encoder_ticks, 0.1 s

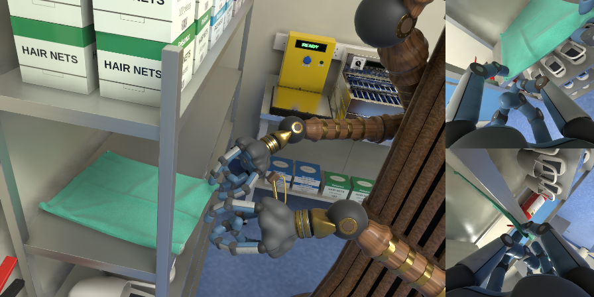R joints 10 -53 22 139 58 -31 -136, 378 -396 970, 91 -5 -41, 5 100 0, 0, tips 0 34 122, 14 0 179, 0 54 179, -4 0 173. L joints -89 -13 30 121 -15 -47 112, 478 -230 978, 65 -64 -41, -70 -71 0, 0, tips 0 3 174, 45 0 179, -1 -12 179, 26 0 114. Torso joints 459. Camera 857 203 1571, -54 -65 -54, -81 57 12
2163,1451,2302,3629,2713,1698,501,0,0,34,122,14,0,179,0,54,179,-4,0,173,1035,1905,2391,3422,1880,1516,3323,0,0,3,174,45,0,179,-1,-12,179,26,0,114,459

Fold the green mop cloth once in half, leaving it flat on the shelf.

2148,1425,2312,3627,2745,1723,480,1,0,34,122,-3,0,169,0,55,179,1,0,171,1035,1905,2391,3422,1880,1515,3323,0,0,1,173,44,0,179,-1,-9,177,25,0,114,459
